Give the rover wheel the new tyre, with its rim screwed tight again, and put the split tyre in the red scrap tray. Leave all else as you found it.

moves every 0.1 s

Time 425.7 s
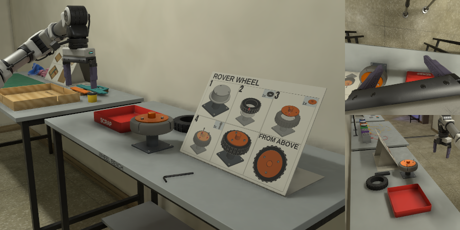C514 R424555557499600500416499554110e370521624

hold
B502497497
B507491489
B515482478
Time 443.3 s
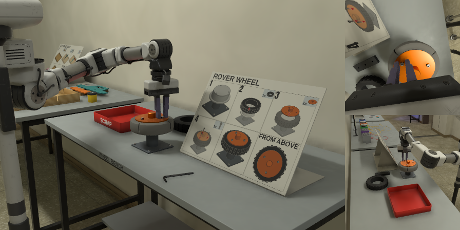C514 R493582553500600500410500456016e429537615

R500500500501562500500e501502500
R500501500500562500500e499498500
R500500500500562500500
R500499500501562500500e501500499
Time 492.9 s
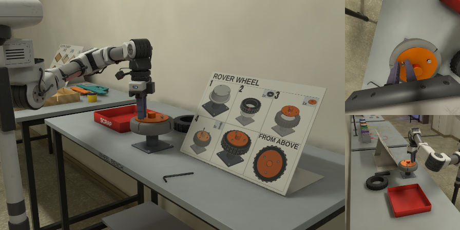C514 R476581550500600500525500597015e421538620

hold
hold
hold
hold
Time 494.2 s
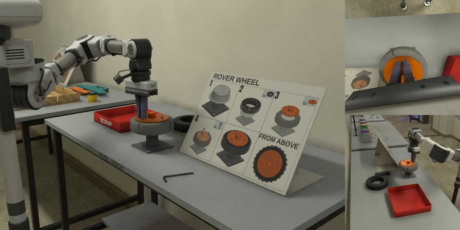C514 R476581550500600500418500558008e417526618

R500500500499443500500e498495499
R500500500499443500500e501502500
R499500500499443500500e499500500
R499500500500443500500e501502500
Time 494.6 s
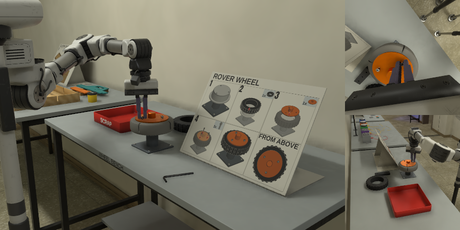C514 R476581550500600500402500479008e416525618

R499500500500443500500e500498499
R499500500499443500500e501502500
R499500500499443500500e499499500
R499500500499443500500e501502500
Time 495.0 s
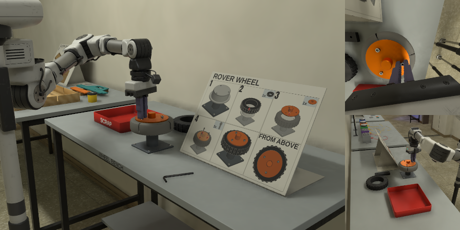C514 R476581550500600500449500414008e416525618

R499500500500443500500e500499499
R499500500499443501500e501502500
R499500499499443501500e500499500
R499500499499443500500e501503501
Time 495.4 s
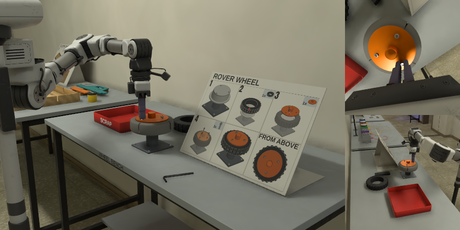C514 R476581550500600500529500404008e417525618

R499500499500443500500e500499500
R499500500499443500500e501503500
R499500500499443501500e500499499
R500500500499443501500e501502500
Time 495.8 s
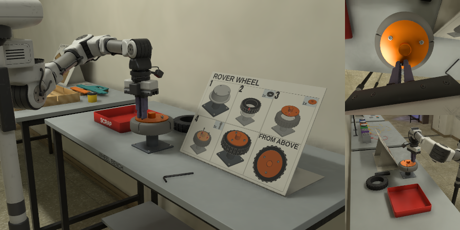C514 R476581550500600500590500457008e416525618

R500500499500445500500e501499499
R500500499500462500500
R499500500500484500500
hold
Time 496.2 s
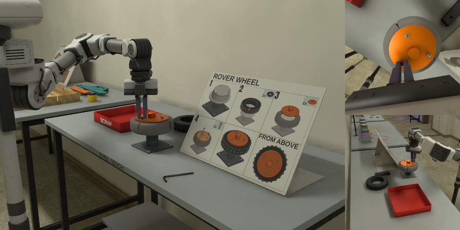C514 R476581550500600500600500500008e416524617

hold
R500500499500500500515
R500500499500500500511
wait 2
R500500500
